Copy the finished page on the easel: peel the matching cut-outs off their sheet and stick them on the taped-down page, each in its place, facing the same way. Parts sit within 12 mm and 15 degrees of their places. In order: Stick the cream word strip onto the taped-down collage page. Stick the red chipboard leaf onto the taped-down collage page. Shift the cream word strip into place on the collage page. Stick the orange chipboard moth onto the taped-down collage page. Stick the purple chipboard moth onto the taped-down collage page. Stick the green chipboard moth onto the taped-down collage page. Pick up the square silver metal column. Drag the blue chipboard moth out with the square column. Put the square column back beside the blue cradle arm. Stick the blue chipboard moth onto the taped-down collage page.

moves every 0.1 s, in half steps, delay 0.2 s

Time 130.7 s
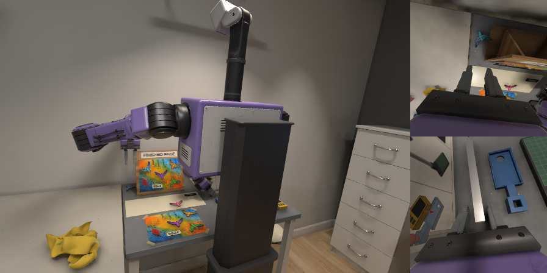C513 R524640511563573527540500408046e530530516 L408602503504599490593500537030e400548424

hold
R500480500502500499500 L499502496499488498531
R503458500 L496504493496474498500
R511428506496502511500e538424528 L493510485493450495500e498498491
R522412513489506530500e587394554 L491512481490430495500e497498487
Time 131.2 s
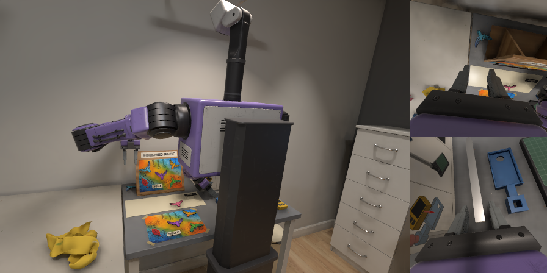C513 R524639511563573527540500408046e530528516 L408602502505599490591500541061e400548424

R537414521479512555500e656380582 L490516477489412491500e494496481
R545426524472514575500e718388583 L490518477488402489500e493494474
R548438525468516586500e764414570 L490520477490396488500e492492467
R542444521470516587500e786448540 L489522481491394487500e491494463
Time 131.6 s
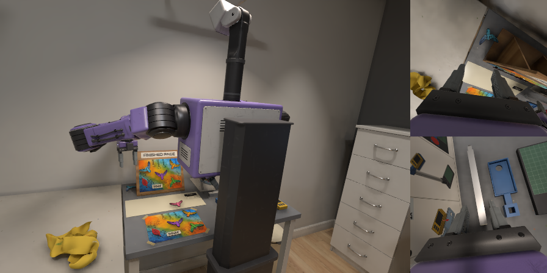C513 R528626515547586519536501407046e548511526 L406604499513598489568500573061e399548422

R533452514473514576500 L488528489494394484500e494498463
R523462509479510558500 L490538501496394483500e497504469
R512476505486506536500 L491552521499394480500e503516479
L492566539501394480500
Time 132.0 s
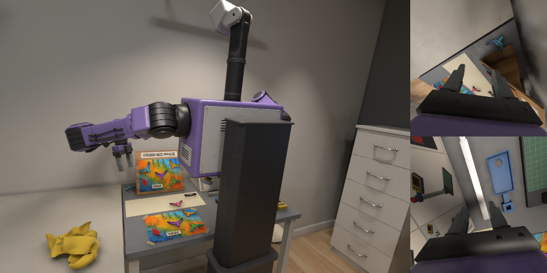C513 R534619517508600503528500404046e588505531 L405608497525597495518500598061e398547416

L493578559504396480500
L494588569507396481500
L495590573510398484500e518542511
L495586573511404485500
